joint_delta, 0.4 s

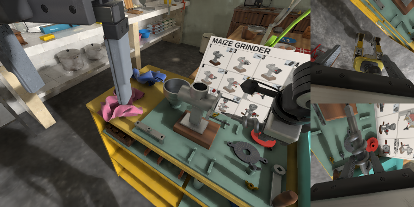R joints 118 52 -120 129 -106 80 12, 412 -232 160, 36 -20 -91, 83 -38 42, 39. L joints 114 38 -61 122 -47 113 -82, 246 134 369, 0 0 -100, 0 -100 0, 110. Torso joints 431. Base. Camera 123 15 470, 73 13 -67, 18 -98 0

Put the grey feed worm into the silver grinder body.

R485446526455510490516490 L499501500501500500500500 B500500500
